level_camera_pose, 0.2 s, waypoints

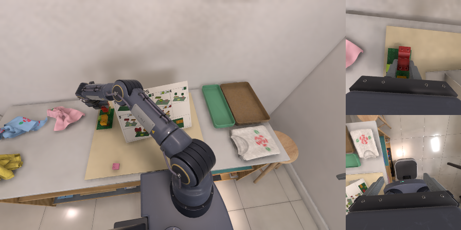R 397 347 14, 0 100 0, 14 0 -99, 110. L -440 731 575, -5 94 33, 99 0 13, 31. Base. Head 82 55. Camera 832, 0 82 57, 100 0 0
R599587253500600500514500401110 L390683394495594533599500513031 B500500500 E500500

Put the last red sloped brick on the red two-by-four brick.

L390684393495594532599500513000
